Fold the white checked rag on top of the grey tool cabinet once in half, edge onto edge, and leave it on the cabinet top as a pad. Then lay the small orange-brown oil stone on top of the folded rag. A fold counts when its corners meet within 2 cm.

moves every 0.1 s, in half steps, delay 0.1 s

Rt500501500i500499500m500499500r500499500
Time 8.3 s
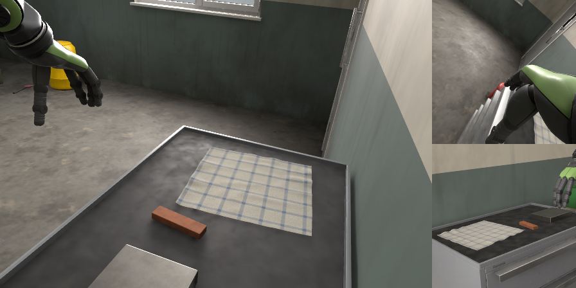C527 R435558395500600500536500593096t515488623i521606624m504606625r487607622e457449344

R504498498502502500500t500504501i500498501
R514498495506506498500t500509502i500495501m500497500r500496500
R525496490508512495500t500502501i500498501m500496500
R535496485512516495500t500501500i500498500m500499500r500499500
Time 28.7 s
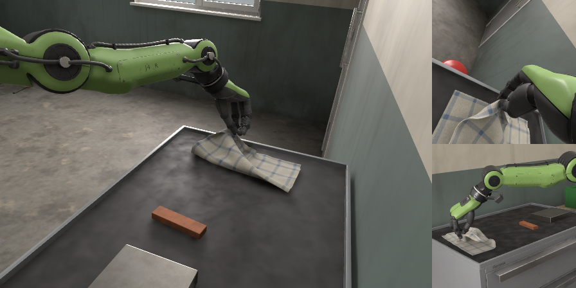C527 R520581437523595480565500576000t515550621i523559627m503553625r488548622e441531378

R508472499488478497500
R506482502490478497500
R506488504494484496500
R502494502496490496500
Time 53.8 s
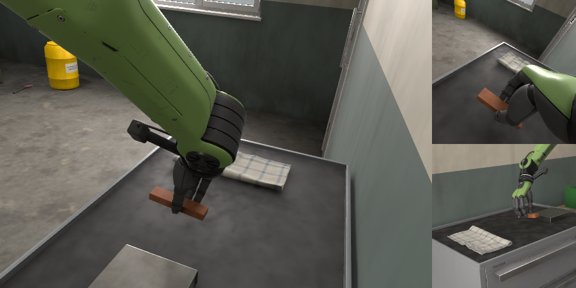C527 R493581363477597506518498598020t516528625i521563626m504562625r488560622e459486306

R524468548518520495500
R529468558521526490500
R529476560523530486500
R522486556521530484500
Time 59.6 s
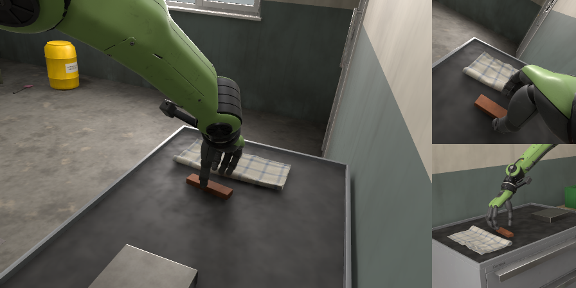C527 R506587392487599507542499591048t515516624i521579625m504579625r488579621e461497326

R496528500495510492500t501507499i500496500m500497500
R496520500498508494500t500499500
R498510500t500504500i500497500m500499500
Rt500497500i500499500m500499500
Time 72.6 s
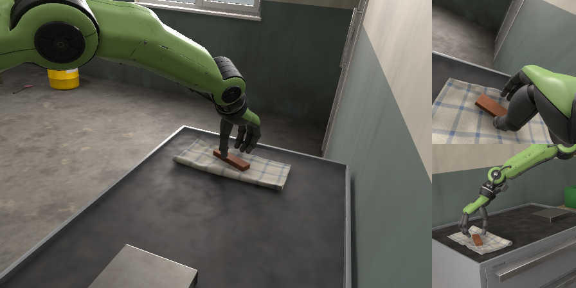C527 R518585421493599507563499577042t515518624i521576625m504575625r487576621e453513356

R472444480502470502500t500496500i500504500m500504500r500504500
R466450477504464502500t501496500i500504500m500504500r500504500
R462452475504462502500t501496500
R460452473506462504500t500495500i500504500m500504500r500504500
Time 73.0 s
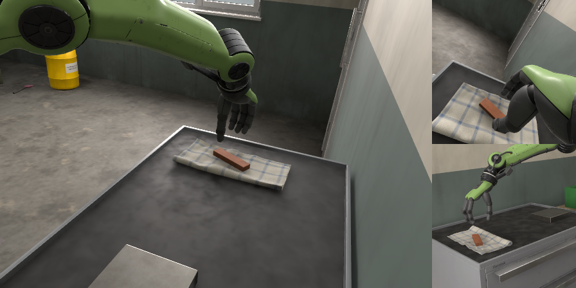C527 R513572417490599507546498589051t515514624i521580625m504580625r487581621e453507349

R460452473506464504500
R468460478504470504500t500497500i500503500m500504500r500503500
R477472484502478502500t500498500
R485486491502488502500
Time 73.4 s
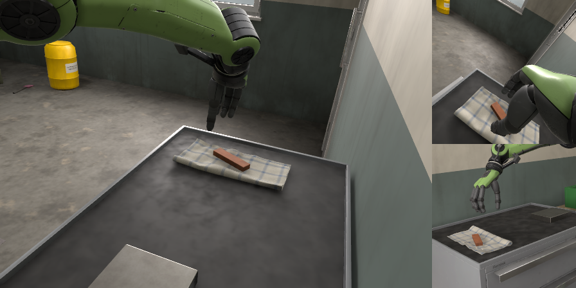C527 R505563412487599508523495597059t515509624i521584625m504584625r487585621e454503341

hold
hold
hold
hold
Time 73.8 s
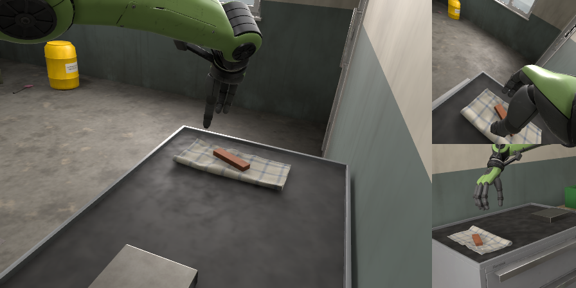C527 R504561411485599508517494598062t515508624i521585625m504586625r487585621e454502339

hold
hold
hold
hold
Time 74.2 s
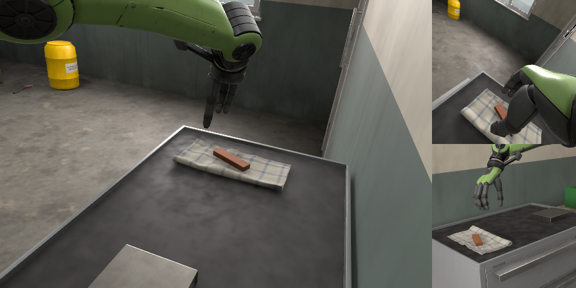C527 R504561411485599508517494598062t515508624i521585625m504586625r487585621e454502339

hold
hold
hold
hold
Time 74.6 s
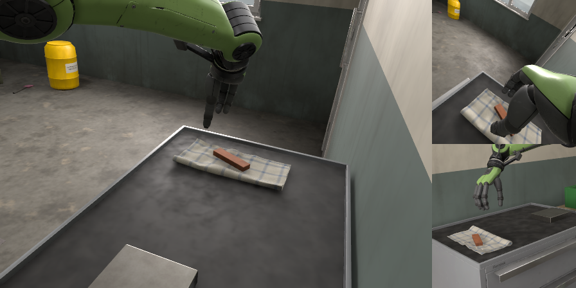C527 R504561411485599508517494598062t515508624i521585625m504586625r487585621e454502339

done
